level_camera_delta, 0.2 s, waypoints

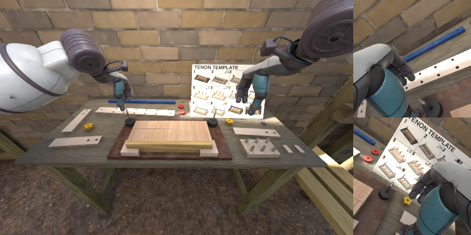R 246 211 362, 0 100 0, 1 0 100, 59, tips 22 18 153, 30 97 154, 5 98 154. L -243 273 484, -1 100 1, 8 1 -100, 63, tips 22 -16 153, 30 -99 155, 6 -100 154. Camera 423, 0 60 80, 100 0 0

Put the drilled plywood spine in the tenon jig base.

R430505539500500500501t500500500i500500500m500500500 L451490526500499500504t500502500i500498500m500498500
